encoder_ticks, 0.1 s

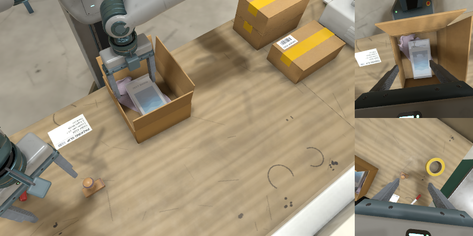R joints 122 53 -116 91 109 -89 14, 621 -400 241, 0 1 -100, 34 -94 -1, 100. L joints 112 1 -105 117 -77 68 -74, 402 -89 127, 0 1 -100, 7 100 1, 108. Torso joints 663. Camera 885 -258 809, -40 27 -88, 57 82 -1
3433,2646,724,3083,3285,1035,2205,100,3318,2065,849,3377,1176,2823,1204,108,663

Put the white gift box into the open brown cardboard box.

3433,2646,724,3083,3285,1035,2205,100,3306,2074,852,3380,1174,2811,1200,99,663
